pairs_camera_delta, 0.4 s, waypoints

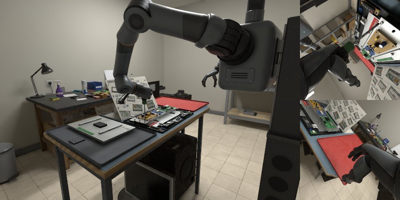R 507 -124 1380, 1 98 21, -98 -4 22, 63, tips 16 7 123, 27 86 125, 6 86 125, -16 86 121. L -27 -31 987, 5 0 100, -97 -25 5, 29, tips 17 6 124, 24 -40 68, 6 -39 65, -13 -40 62. Base. Camera 370, -1 -98 -22

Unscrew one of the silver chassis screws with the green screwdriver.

R: position x=+0 y=+0 z=+0 grip=-1 thumb thumb_x=+0 thumb_y=+1 thumb_z=+0 index index_x=+0 index_y=-1 index_z=+0 middle middle_x=+0 middle_y=+1 middle_z=+0 ring ring_x=+0 ring_y=+0 ring_z=+0 | L: position x=+19 y=+0 z=-4 rotation rx=+0.3 ry=+16.6 rz=+3.6 grip=+1 thumb thumb_x=+0 thumb_y=+0 thumb_z=+0 index index_x=+0 index_y=-1 index_z=-2 middle middle_x=+0 middle_y=-2 middle_z=+0 ring ring_x=+0 ring_y=+3 ring_z=-3 | base forward=+0 left=+0 turn_left=+0.0
